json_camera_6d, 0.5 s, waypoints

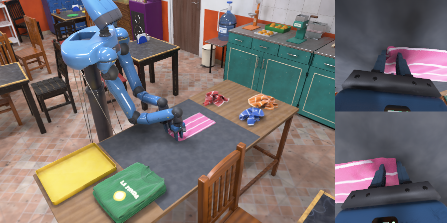R 80 188 1809, 7 82 57, -80 39 -46, 33. L 10 137 1884, 21 89 39, 80 -39 46, 30. Base. Camera 1981, -3 -83 -56
{"right": {"position": [0.080, 0.188, 1.809], "rotation": [0.599, 0.425, -0.679, -0.797, 0.394, -0.458], "gripper": 0.033}, "left": {"position": [0.010, 0.137, 1.884], "rotation": [-0.562, -0.215, 0.799, 0.799, -0.391, 0.457], "gripper": 0.030}, "base": [0.000, 0.000, 0.000]}

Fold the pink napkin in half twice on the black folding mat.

{"right": {"position": [0.087, 0.190, 1.816], "rotation": [0.600, 0.431, -0.674, -0.796, 0.408, -0.448], "gripper": 0.013}, "left": {"position": [0.016, 0.137, 1.889], "rotation": [-0.559, -0.224, 0.799, 0.799, -0.402, 0.446], "gripper": 0.015}, "base": [0.000, 0.000, 0.001]}
